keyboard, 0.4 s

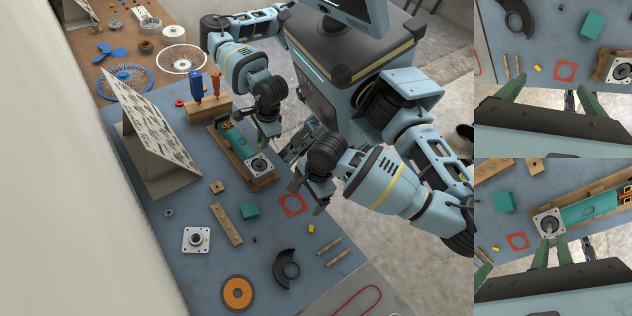R 100 687 568, 0 100 0, -39 0 92, 19. L 216 695 380, 0 100 0, -39 0 92, 100. Base. Camera 861, 2 81 59, 100 -3 0

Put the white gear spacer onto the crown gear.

R> d3 f23 s5 x18
